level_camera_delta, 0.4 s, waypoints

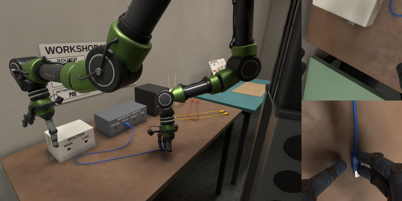R 64 487 698, -6 95 29, -29 -30 91, 14, tips 0 -16 145, 12 15 147, -12 15 147. L -398 339 575, -30 94 15, 84 34 -42, 126, tips 0 75 145, 12 -74 147, -12 -74 147. Base. Camera 514, 0 35 94, 100 0 0

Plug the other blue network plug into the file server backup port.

R498504508504500501499t500500500i500500500m500500500 L500500500 B500500500
